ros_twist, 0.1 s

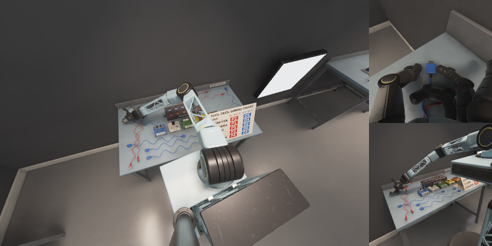R 874 427 873, 56 53 -64, 68 -74 -1, 35, tips 0 -33 175, 30 126 155, 0 25 178, -30 -25 119. Camera 4 176 1878, 49 -21 -85, -40 -92 0

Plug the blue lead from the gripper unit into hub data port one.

twist: {linear: {x: 0.000, y: 0.000, z: -0.010}, angular: {x: 0.00, y: 0.00, z: 0.00}}
gripper: {position: 0.034}
thumb: {thumb_x: 0.000, thumb_y: 0.000, thumb_z: 0.000}
index: {index_x: 0.000, index_y: 0.000, index_z: 0.000}
middle: {middle_x: 0.000, middle_y: 0.000, middle_z: 0.000}
ring: {ring_x: 0.000, ring_y: 0.000, ring_z: 0.000}
